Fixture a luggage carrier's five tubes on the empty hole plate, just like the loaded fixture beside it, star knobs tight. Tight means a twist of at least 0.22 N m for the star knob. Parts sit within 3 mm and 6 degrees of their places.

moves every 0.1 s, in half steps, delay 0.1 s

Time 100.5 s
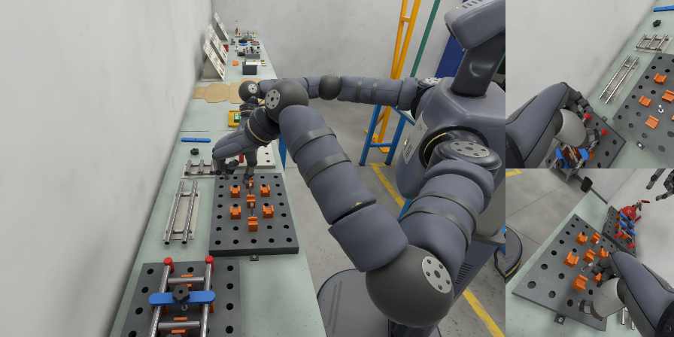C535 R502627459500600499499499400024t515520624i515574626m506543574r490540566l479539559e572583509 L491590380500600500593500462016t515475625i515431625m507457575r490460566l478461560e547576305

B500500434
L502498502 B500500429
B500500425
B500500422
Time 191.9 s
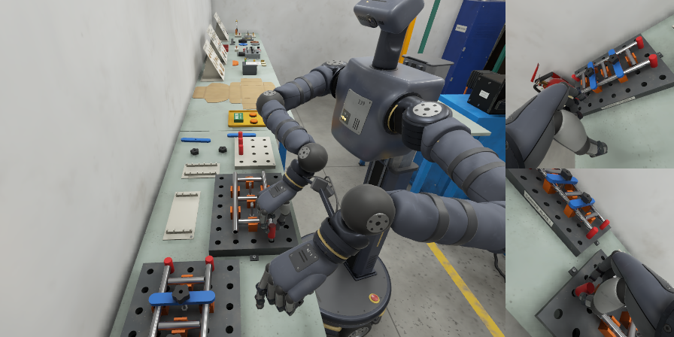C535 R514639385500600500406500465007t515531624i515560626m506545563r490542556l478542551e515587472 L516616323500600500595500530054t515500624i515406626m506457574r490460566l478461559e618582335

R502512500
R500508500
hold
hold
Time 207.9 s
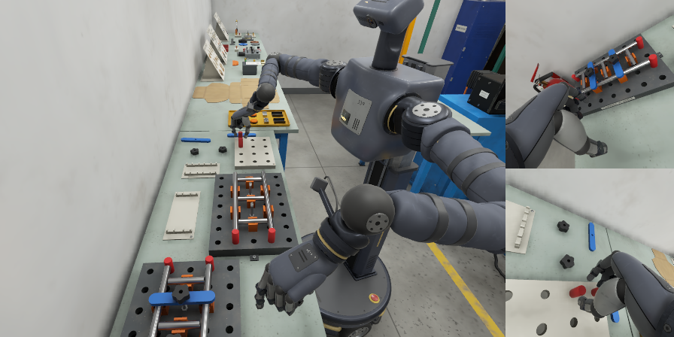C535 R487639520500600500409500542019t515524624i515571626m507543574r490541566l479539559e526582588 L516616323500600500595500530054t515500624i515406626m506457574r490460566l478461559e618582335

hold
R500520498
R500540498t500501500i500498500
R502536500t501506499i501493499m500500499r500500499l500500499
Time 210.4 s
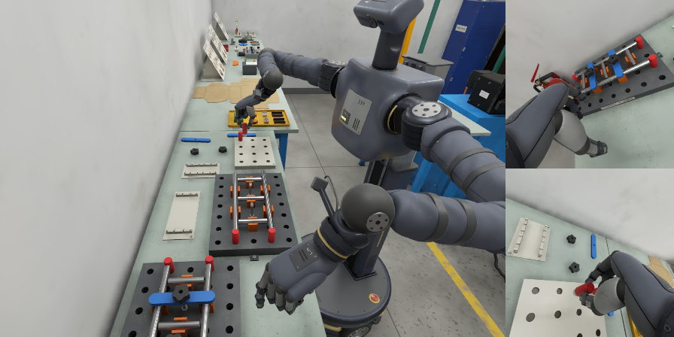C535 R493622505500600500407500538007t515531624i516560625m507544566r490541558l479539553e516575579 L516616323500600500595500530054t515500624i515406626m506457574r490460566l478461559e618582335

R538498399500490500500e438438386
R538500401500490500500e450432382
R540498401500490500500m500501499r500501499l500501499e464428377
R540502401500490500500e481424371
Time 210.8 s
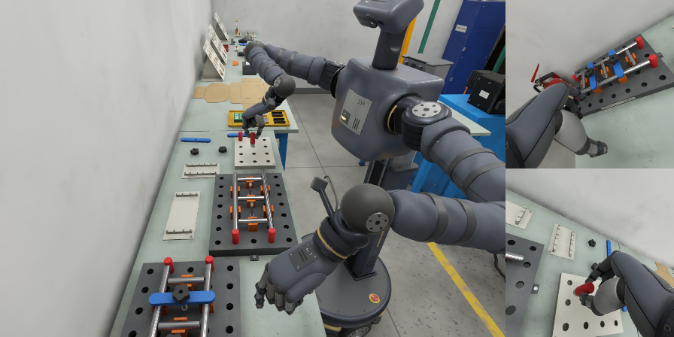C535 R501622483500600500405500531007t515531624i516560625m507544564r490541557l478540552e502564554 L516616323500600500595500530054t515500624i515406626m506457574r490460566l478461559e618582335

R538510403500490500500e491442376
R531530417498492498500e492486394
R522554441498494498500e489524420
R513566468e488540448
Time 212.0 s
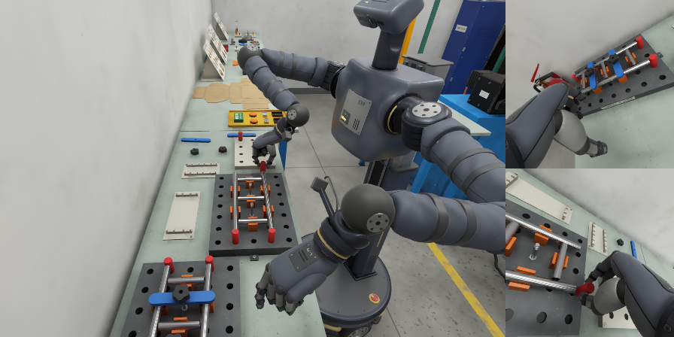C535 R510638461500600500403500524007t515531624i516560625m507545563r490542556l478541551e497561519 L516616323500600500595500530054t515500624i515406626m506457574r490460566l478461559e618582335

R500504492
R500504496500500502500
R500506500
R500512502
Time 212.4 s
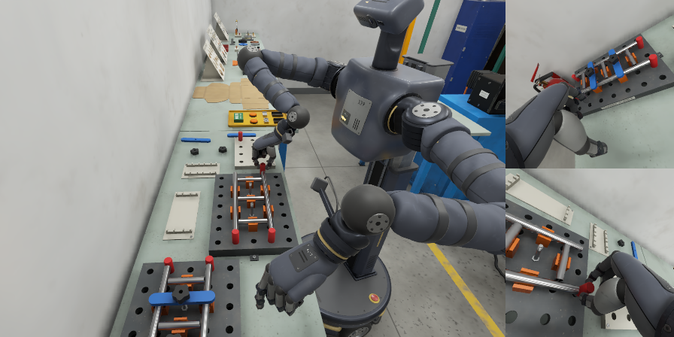C535 R510639460499600500403499524007t515531624i516560625m507545563r490542556l478541551e497562518 L516616323500600500595500530054t515500624i515406626m506457574r490460566l478461559e618582335

R500512502
hold
hold
hold
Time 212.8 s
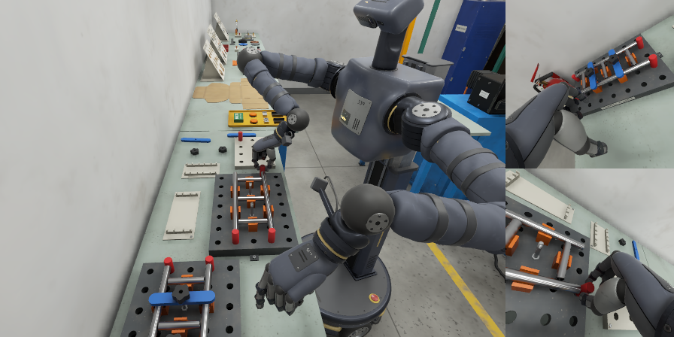C535 R510641460499600500403499524007t515531624i516560625m507545563r490542556l478541551e497563517 L516616323500600500595500530054t515500624i515406626m506457574r490460566l478461559e618582335

R500502500
R500508500
R502510500
R500508500t502511497i502490497r500501500l500501500
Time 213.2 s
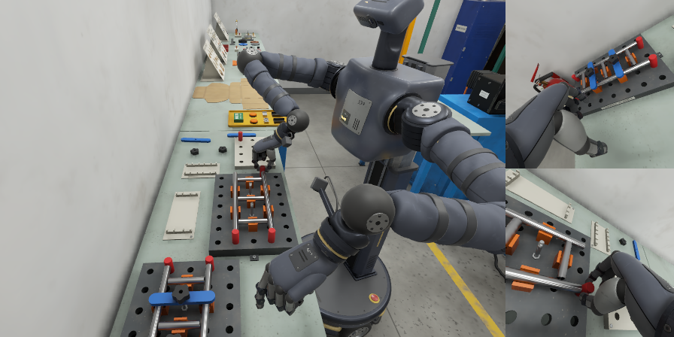C535 R510642460499600500403499524007t515531624i516560625m507545563r490542556l478541551e497564517 L516616323500600500595500530054t515500624i515406626m506457574r490460566l478461559e618582335

R500504500t500504499i500497499l500501500
Rt500499500i500501500r500499500l500499500
Rt500498500i500502500r500499500l500499500
Rt500497500i500503500
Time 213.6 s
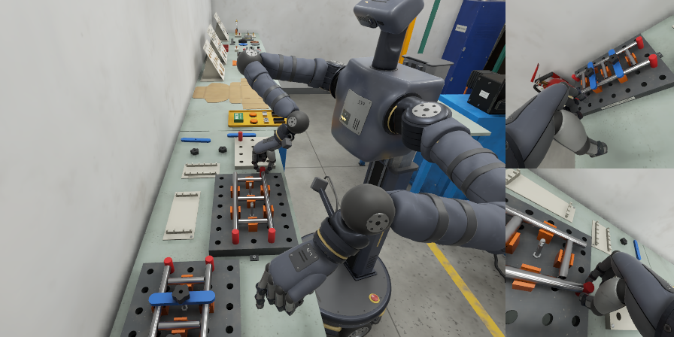C535 R510643460499600500403499524009t515530624i515562626m507545563r490542556l478541551e497564517 L516616323500600500595500530054t515500624i515406626m506457574r490460566l478461559e618582335

Rt500497500
Ri500503500m500500501
Rt500499500i500503500m500501504r500498503l501498502
R500496500t500497500i500505500m500500505r500499506l501499505
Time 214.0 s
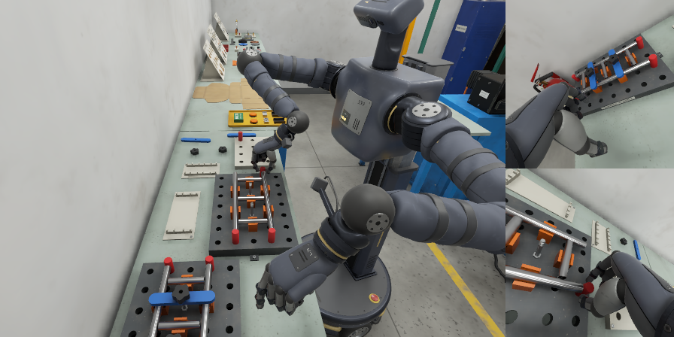C535 R510643460499600500403499524014t515527624i515565625m507545564r490542556l478541551e497564517 L516616323500600500595500530054t515500624i515406626m506457574r490460566l478461559e618582335

R500478500m499500506l501499504
R500458502m499497505r500500503
R500446502m500498504r500500502l500501503e508462510
R500444500m500499504r500500502l500500503
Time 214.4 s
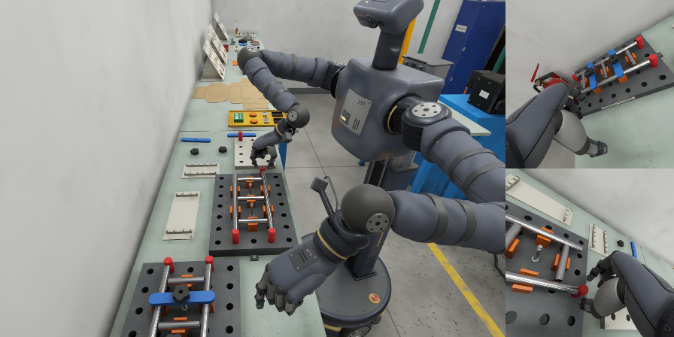C535 R510637460499600500403499524018t515524624i516570626m506543571r491540562l479539555e497562518 L516616323500600500595500530054t515500624i515406626m506457574r490460566l478461559e618582335

R500452500l500500503
R500464500r500500502
R500480500r500500502l500500501
hold
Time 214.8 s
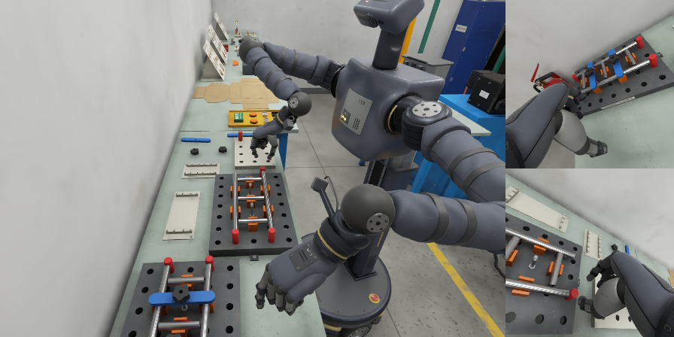C535 R510627460499600500403499524018t515524624i515570626m506543574r491540565l478539559e498555521 L516616323500600500595500530054t515500624i515406626m506457574r490460566l478461559e618582335

hold
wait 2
R500496502500498498500
R498490504500496494500e499502520
R496482508498492490500e497512540
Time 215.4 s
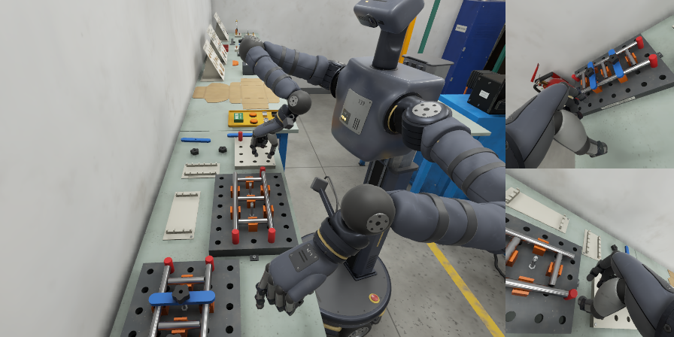C535 R510627460500600500403500523018t515524624i516570626m506543574r490540566l478539559e499554521 L516616323500600500595500530054t515500624i515406626m506457574r490460566l478461559e618582335

R492474512497490486500e498518552
R487466518497486484500e500522566
R483460523495482484500e503526578
R479452531493480486500e509528588
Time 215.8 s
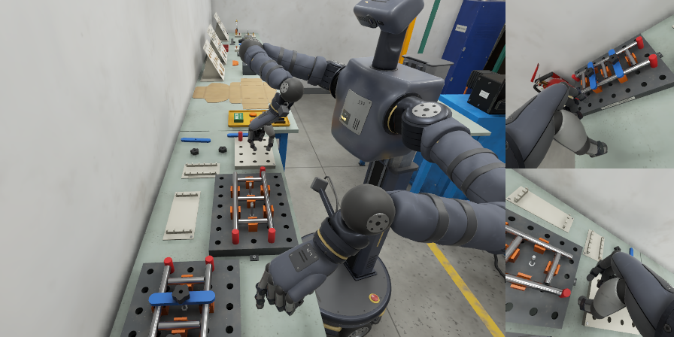C535 R508620463511599498402511514018t515524624i516570626m506543574r490540566l478539559e498558532 L516616323500600500595500530054t515500624i515406626m506457574r490460566l478461559e618582335

R472446543492478488500e516530597
R468442555490476490500e526536603
R466440567490476496500e536534605
R465440579492476502500e546530604
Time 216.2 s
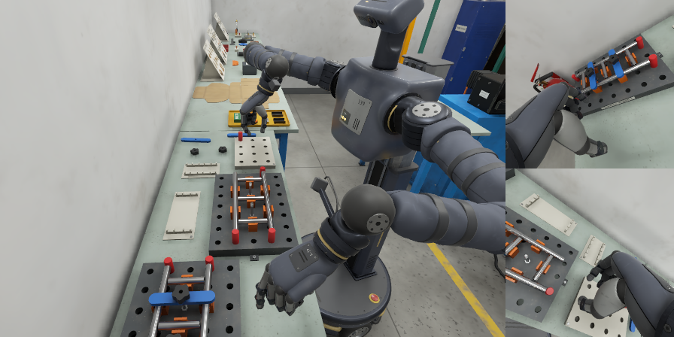C535 R502608473520598494402520496018t515524624i516570626m506543574r490540566l478539559e502565553 L516616323500600500595500530054t515500624i515406626m506457574r490460566l478461559e618582335

R469440585494476506500e554526600
R473444591496476510500e561526590
R477446593499478514500e565520584
R483452591501482514500e565518574
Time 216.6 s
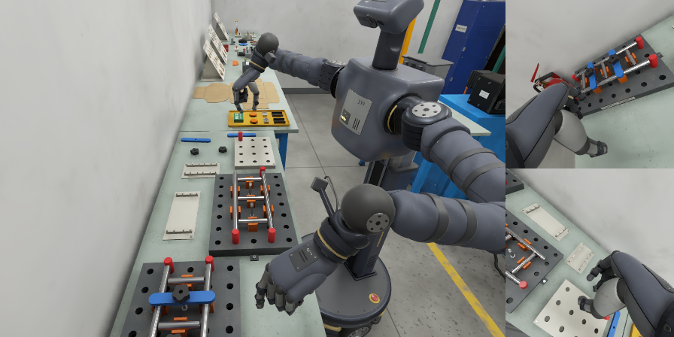C535 R495595492515599493403513478018t515524624i516570626m506543574r490540566l478539559e513571575 L516616323500600500595500530054t515500624i515406626m506457574r490460566l478461559e618582335

R489456586503486516500e562514560
R495462576505488514500e558506550
R498470562508490512500e549502540
R500476548506492510500e539504529
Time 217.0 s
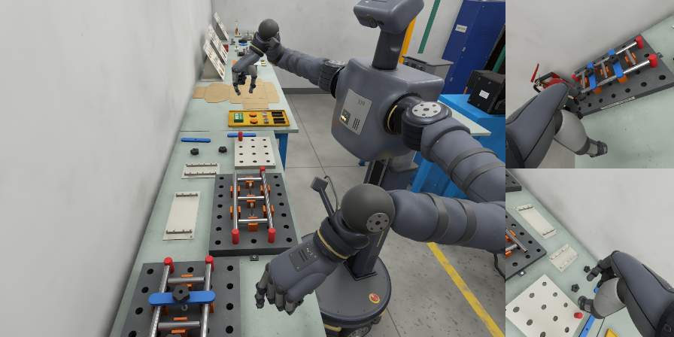C535 R492586510505600497405503468018t515524624i516570626m506543574r490540566l478539559e527573589 L516616323500600500595500530054t515500624i515406626m506457574r490460566l478461559e618582335

R501484532504494508500e525504517
R499492516
hold
hold
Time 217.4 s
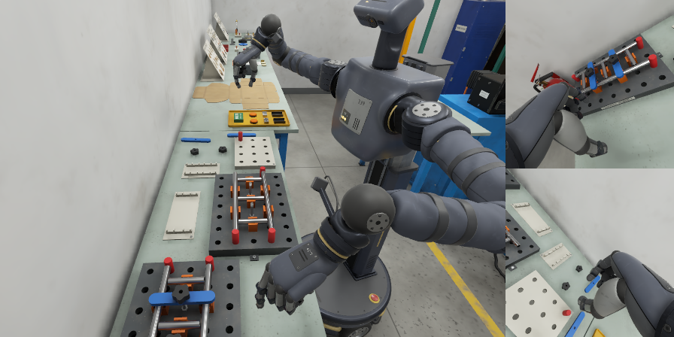C535 R492583516500600499407500464018t515524624i516570626m506543574r490540566l478539559e533574593 L516616323500600500595500530054t515500624i515406626m506457574r490460566l478461559e618582335

R500502500
hold
R498502510502498500500
R491508530502494500500
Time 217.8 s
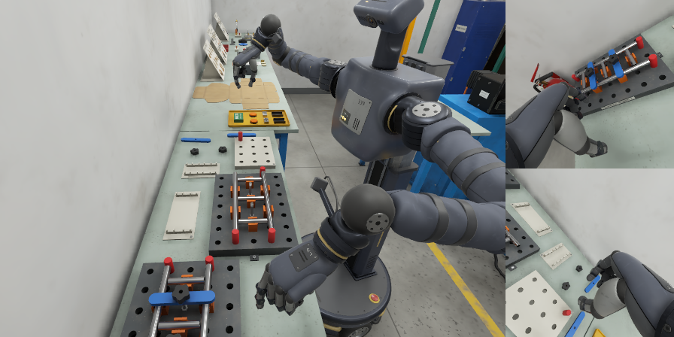C535 R492584516500600500407500464018t515524624i516570626m506543574r490540566l478539559e533574594 L516616323500600500595500530054t515500624i515406626m506457574r490460566l478461559e618582335

R486522548500488500500
R484546557498484500500
R486568558500482500500
R488584546500484500500
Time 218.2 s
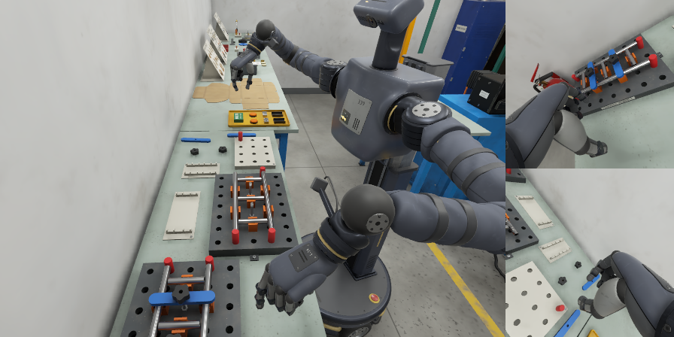C535 R489591526500600500410500456018t515524624i516570626m506543574r490540566l478539559e545575600 L516616323500600500595500530054t515500624i515406626m506457574r490460566l478461559e618582335

R491594532500488500500
R493598522500492502500
R495600518500494502500
R498600512e520498505
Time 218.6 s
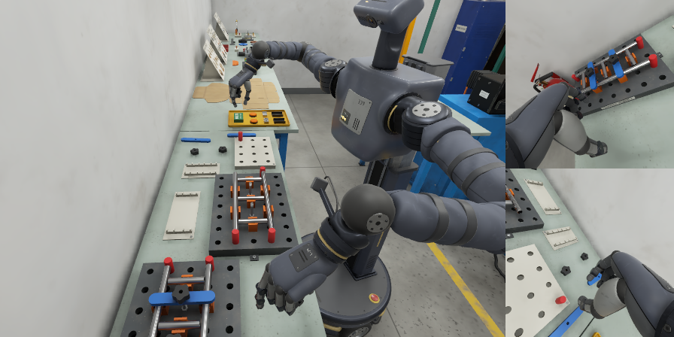C535 R487612533500600500415500448018t515524624i516570626m506543574r490540566l478539559e560573605 L516616323500600500595500530054t515500624i515406626m506457574r490460566l478461559e618582335

R498598508500498500500
R498588504
R500576504
R500558502
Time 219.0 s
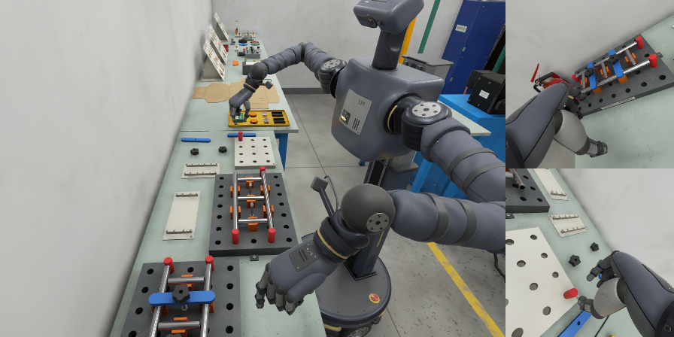C535 R486632535500600501415501447018t515524624i516570626m506543574r490540566l478539559e562572605 L516616323500600500595500530054t515500624i515406626m506457574r490460566l478461559e618582335

R500538500
R500518500
R500504500
hold
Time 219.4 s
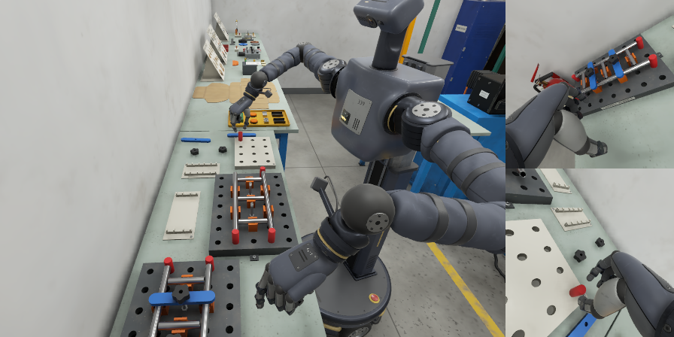C535 R486639535500600500415500447018t515524624i516570626m506543574r490540566l478539559e561573605 L516616323500600500595500530054t515500624i515406626m506457574r490460566l478461559e618582335

hold
R502520500
R502538500t500501501i500498500
R500534498498500500500t500503500i500495499 L500500500
R500520500t500501500i500499500
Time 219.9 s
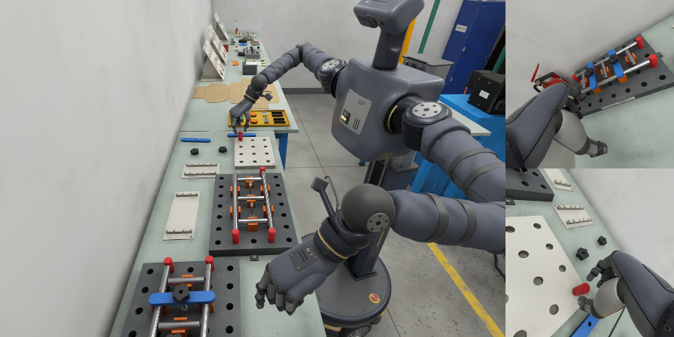C535 R487643535500600501415500447018t515524624i516570626m506543574r490540566l478539559e560573604 L516616323500600500595500530054t515500624i515406626m506457574r490460566l478461559e618582335

R502510500
hold
hold
Rt500503500i500496500
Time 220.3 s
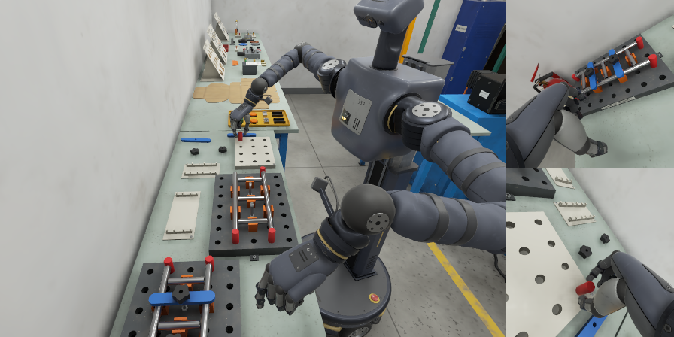C535 R487646535500600500415500447016t515525624i516569626m506543574r490540566l478539559e559573604 L516616323500600500595500530054t515500624i515406626m506457574r490460566l478461559e618582335

Rt500504500i500495500
Ri500495500
Rt500503500i500495500
Rt500503500i500494500
Rt500503500i500499499
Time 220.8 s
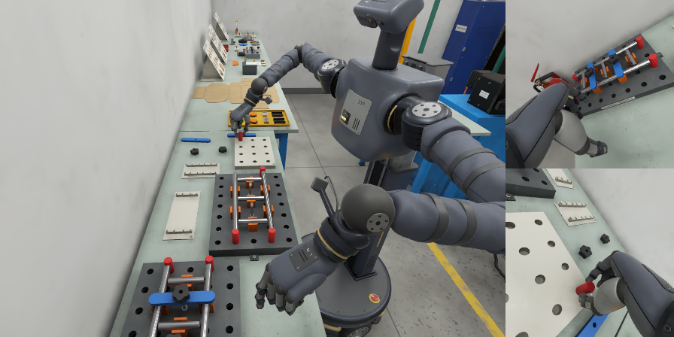C535 R487646535500600500415500447010t515529624i516564626m506543574r490540566l478539559e559573604 L516616323500600500595500530054t515500624i515406626m506457574r490460566l478461559e618582335

Rt500501500
Rt500504499i501493498
Rt501509498i502486497m500500497r500500497l501500498
Rt501513496i502483495
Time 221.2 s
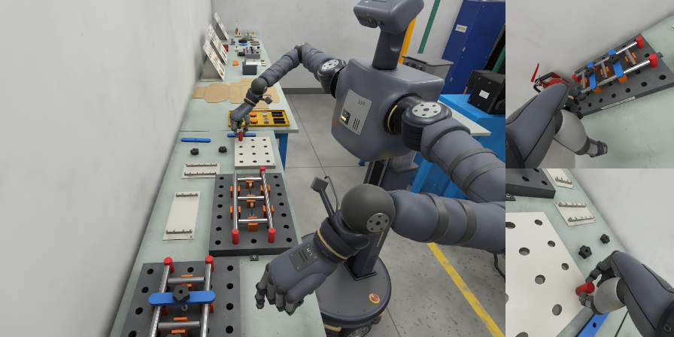C535 R487646535500600500415500447008t515530624i516563625m506543574r490540566l478539559e559573604 L516616323500600500595500530054t515500624i515406626m506457574r490460566l478461559e618582335

R500496500i502485495m500500497l501501497
R500476500t501514495m500500497r499500497
R500448500t501514496m500500497l500500498
R500422490500502500500m500500497r500500497l500500498
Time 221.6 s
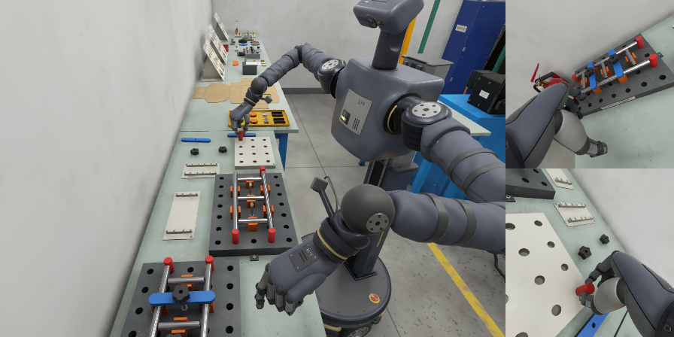C535 R487644534500600500415500447006t516531624i516560625m506543570r490540562l479540556e559573604 L516616323500600500595500530054t515500624i515406626m506457574r490460566l478461559e618582335

R501408476500504500500m500500497r500501497l500500498
R500418450502510500500
R497436426500516500500m500500497r500501497l500501498
R495464406500518500500
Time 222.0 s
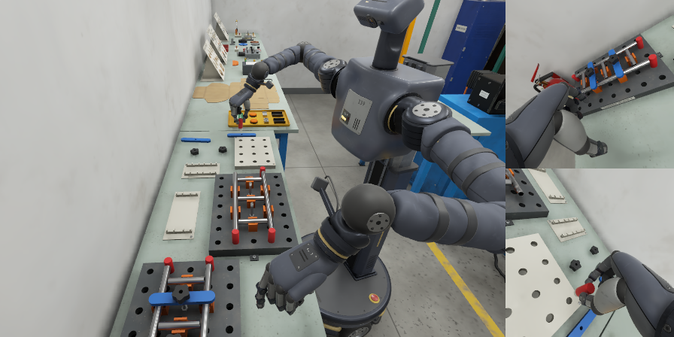C535 R487627529500600500413500450006t515531624i516560625m506544567r490541559l479540554e558574604 L516616323500600500595500530054t515500624i515406626m506457574r490460566l478461559e618582335

R496488396500520500500
R496498392500522500500m500501498r500501499l500501498e370534431
R498498390500522500500e371530413
R498498392500520500500
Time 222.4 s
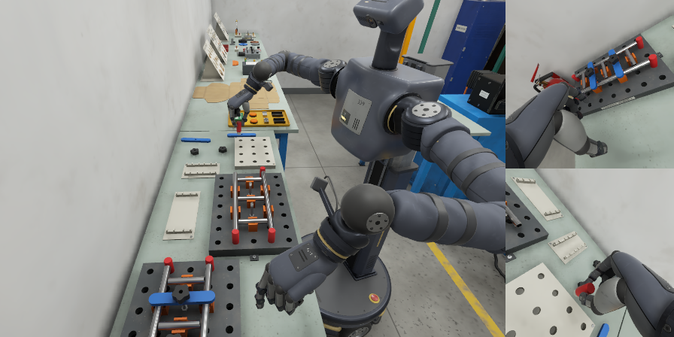C535 R486622507500600500407500464007t515531624i516560625m507544564r490542557l478541552e534582594 L516616323500600500595500530054t515500624i515406626m506457574r490460566l478461559e618582335

R498500392500520500500
R498500392500522500500
R498500392500522500500
R500506392502520500500e433508369
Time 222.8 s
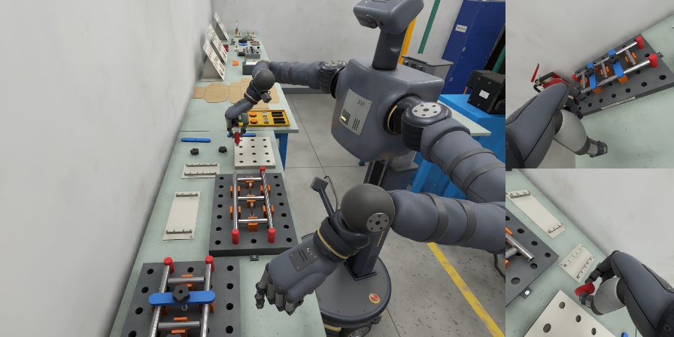C535 R485622484500600500402500479007t515531624i516560625m507545563r490542556l478542551e509588569 L516616323500600500595500530054t515500624i515406626m506457574r490460566l478461559e618583335

R500518398502518500500
R499542422500514502500
R500564448
R501564476498502500500
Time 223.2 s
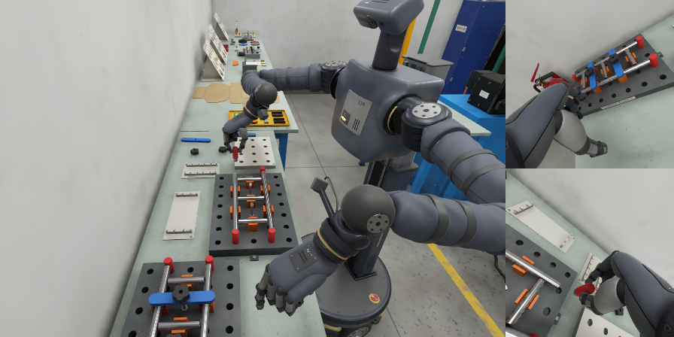C535 R485627462500600501400500493007t515531624i516560625m507545563r490542556l478542551e499591544 L516616322500600500595500530054t515500624i515406626m506457574r490460566l478461559e618583335

R500552496
R502530502
hold
hold
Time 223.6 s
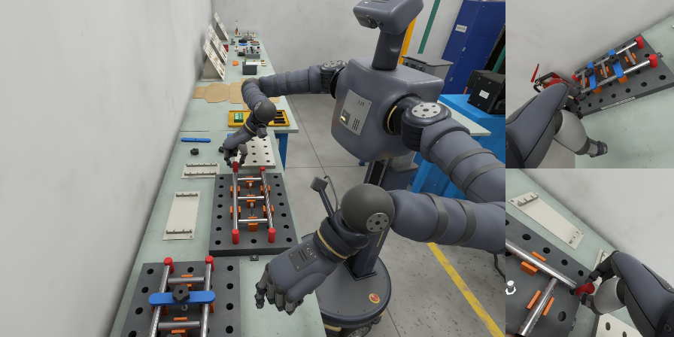C535 R485638459500600500400500494007t515531624i516560625m507545563r490542556l478542551e499597541 L516616323500600500595500530054t515500624i515406626m506457574r490460566l478461559e618583335

hold
R498500496500500502500
R496504490
R498506492
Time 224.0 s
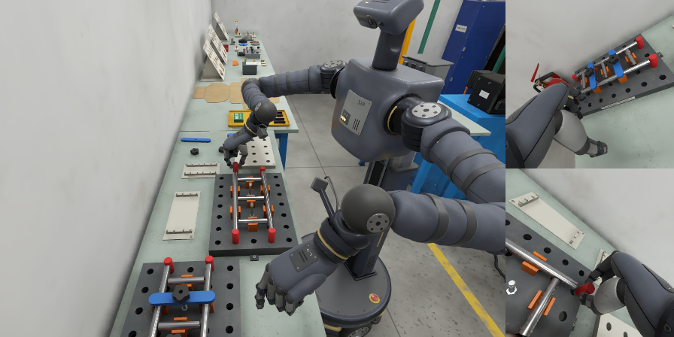C535 R485638459500600500400500494007t515531624i516560625m507545563r490542556l478542551e499598541 L516616323500600500595500530054t515500624i515406626m506457574r490460566l478461559e618583335

R500506498
R500510502
R500512502
R500508500
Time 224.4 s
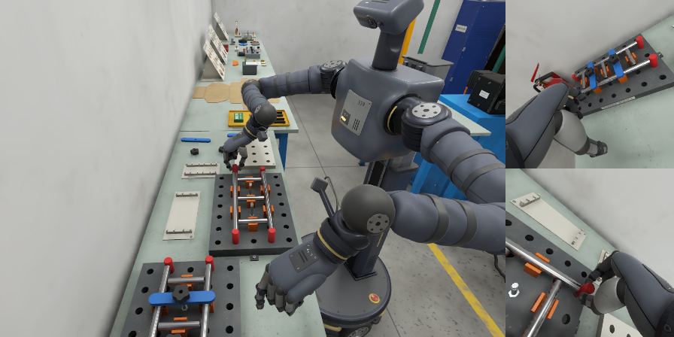C535 R485640458499600500400499494007t515531624i516560625m507545563r490542556l478542551e500599540 L516616323500600500595500530054t515500624i515406626m506457574r490460566l478461559e618583335

hold
hold
hold
R500502502e500494500
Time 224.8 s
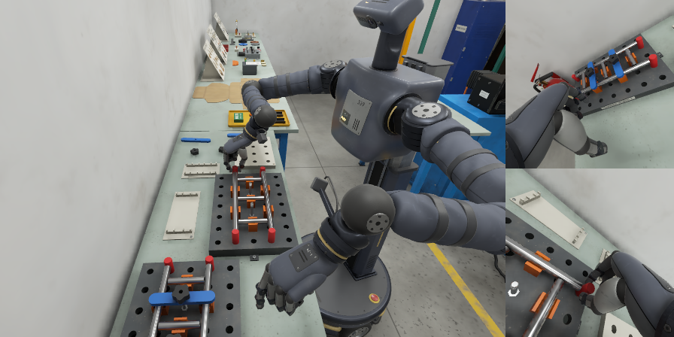C535 R485641458499600500400499494007t515531624i516560625m507545563r490542556l478542551e500599540 L516616323500600500595500530054t515500624i515406626m506457574r490460566l478461559e618583335

R500508502
R500508500
R500508500t501511497i502490497
Rt500504499i500496499
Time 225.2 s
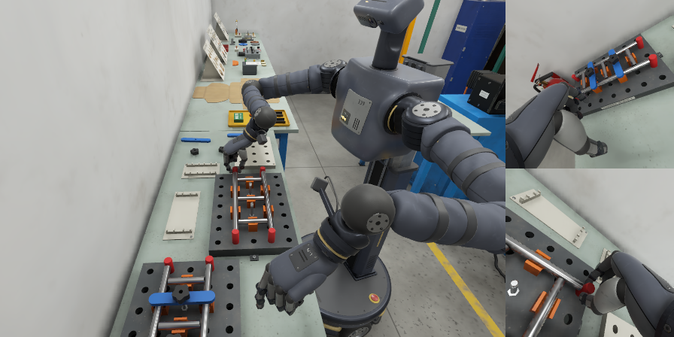C535 R485642458499600500400499494007t515531624i516560625m507545563r490542556l478542551e500599540 L516616323500600500595500530054t515500624i515406626m506457574r490460566l478461559e618582335

Rt500499500i500501500
Rt500498500i499502500
Rt500497500i500503500
Rt500496500i500504500
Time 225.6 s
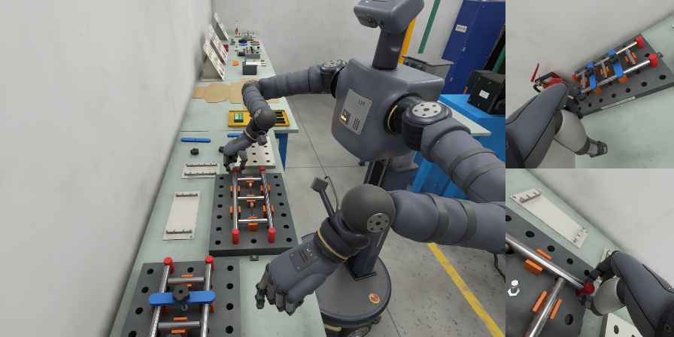C535 R485643458499600500400499494010t515529624i515562626m507545563r490542556l478542551e500599540 L516616323500600500595500530054t515500624i515406626m506457574r490460566l478461559e618582335

hold
Rt500499500i500503500m500500503r500500503l500498503
R502496500t500498500i500504500m500499504r500499504
R500468502t500498500i500504500m500499508r500497505l501498506
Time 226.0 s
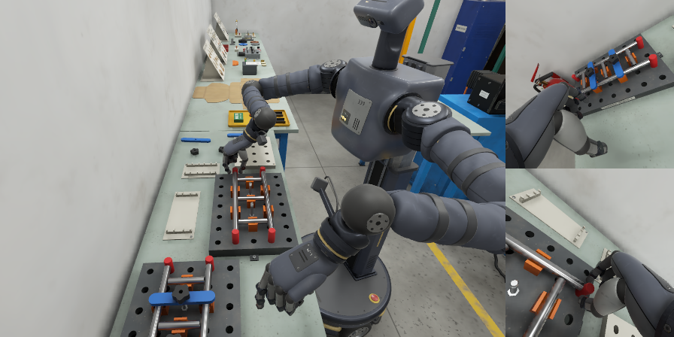C535 R485643458499600500400499494015t515525624i515566626m507544565r490542558l478541552e500599540 L516616323500600500595500530054t515500624i515406626m506457574r490460566l478461559e618582335

R496440508500498500500t500497500i500504500r500499505l501500504
R479438533500488500500t500497500i500504500m500501504r500499504l501500502
R464452561500476500500m500500502r500501503l500500502
R455472574500466500500m500500502r500500502e530468605
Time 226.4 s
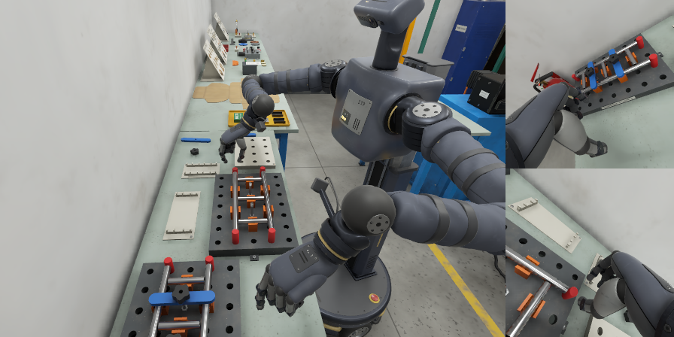C535 R482632462499600500401499488021t515522624i516572626m507544571r490540564l479540557e500595544 L516616322500600500595500530054t515500624i515406626m506457574r490460566l478461559e618582335

R455490576500462500500m500500503r500500502l500500502e542476610
R455498574500462500500e548484598
R455500570500462500500e551486588
R455500570500462500500l500499501e549488574
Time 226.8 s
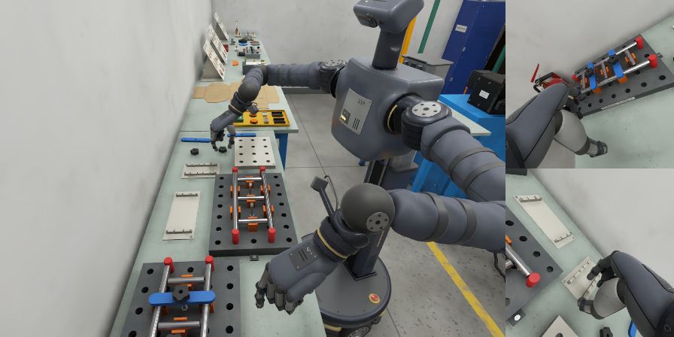C535 R472630479499600500408499460022t515522624i516573626m507544574r490540566l479540559e508589566 L516616323500600500595500530054t515500624i515406626m506457574r490460566l478461559e618582335

R457500572500462500500e548486564
R457500572500460500500
R455500572500460500500
R455500572500462500500
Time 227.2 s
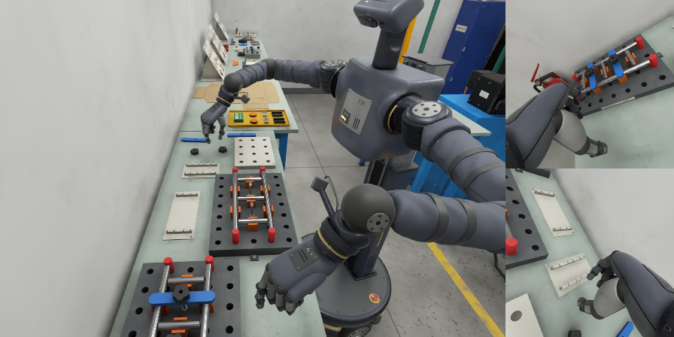C535 R462630494500600500424500435022t515522624i516573626m507544574r490540566l478539560e518586580 L516616323500600500595500530054t515500624i515406626m506457574r490460566l478461559e618582335

R455500572500462500500
R455500572500462500500
R455500572500460500500
R457500572500460500500
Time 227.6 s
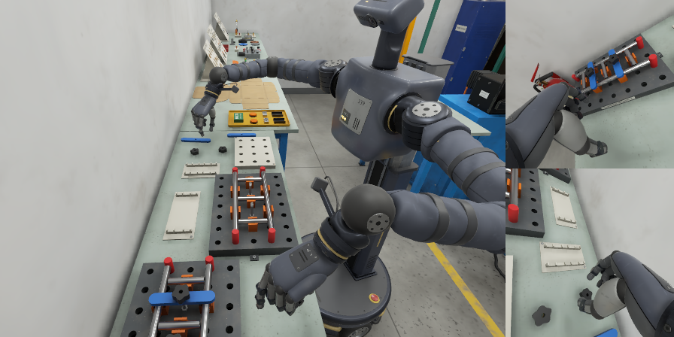C535 R452630510500600500445500417022t515522624i516573626m507544574r490540566l478539560e522586585 L516616323500600500595500530054t515500624i515406626m506457574r490460566l478461559e618582335

R455500570500460500500
R455500570502460500500
R457506568502462500500
R457522568500462502500
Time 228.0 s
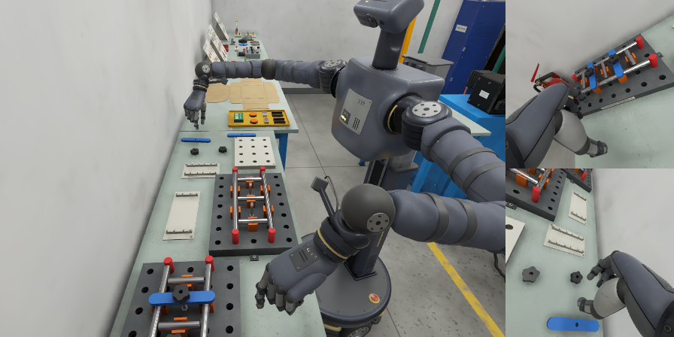C535 R443630526500600500472500404022t515522624i516573626m507544575r490540566l478539560e519587581 L516616323500600500595500530054t515500624i515406626m506457574r490460566l478461559e618582335

R460542565500464502500
R470566549502474500500e460514448
R481582531502484500500e472518457
R489574516502492500500
